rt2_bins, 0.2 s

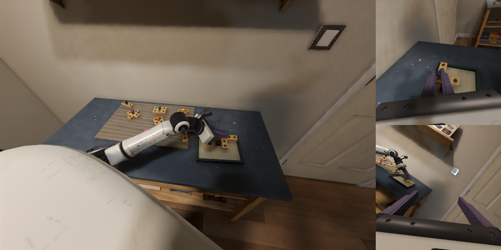R 314 -398 244, 81 58 -7, 56 -72 40, 128. L 570 116 55, 65 -50 -57, -61 -79 -1, 16. Base. Head 33 46. Camera 138 44 526, 59 38 -71, 54 -84 0

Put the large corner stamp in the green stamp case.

0 128 128 128 128 128 128 0 129 129 128 128 128 128 255 128 128 128 128 128
